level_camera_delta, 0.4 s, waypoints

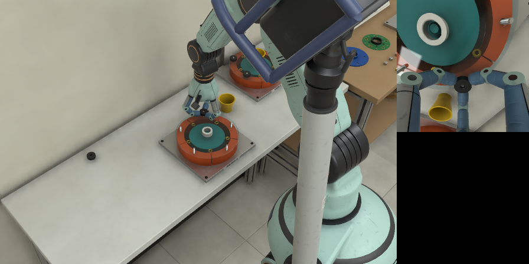R 24 1038 1079, 1 100 0, -69 0 72, 21, tips 0 -19 132, 16 9 132, -16 10 132. Base. Camera 1932, 0 72 69, 100 -1 0

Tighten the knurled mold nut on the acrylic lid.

R500499500500575500485t500502499i493497496m506496496 B500500500
